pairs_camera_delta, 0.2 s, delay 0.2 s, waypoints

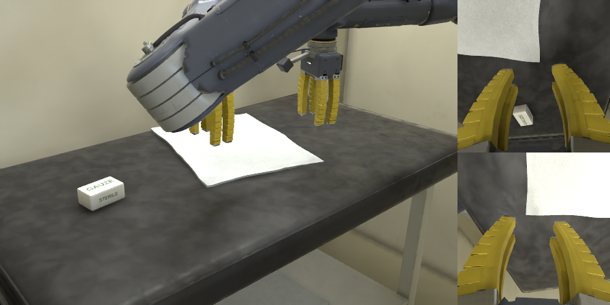R 201 -82 1145, 0 92 40, -34 -38 86, 56. L -38 -36 1033, -1 92 40, 58 33 -74, 56. Camera 474, 0 -92 -38

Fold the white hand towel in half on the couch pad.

R: position x=-8 y=+17 z=+1 rotation rx=+0.1 ry=-5.6 rz=-2.1 grip=-1 | L: position x=+12 y=+12 z=+12 rotation rx=+0.3 ry=+8.9 rz=+4.2 grip=-1
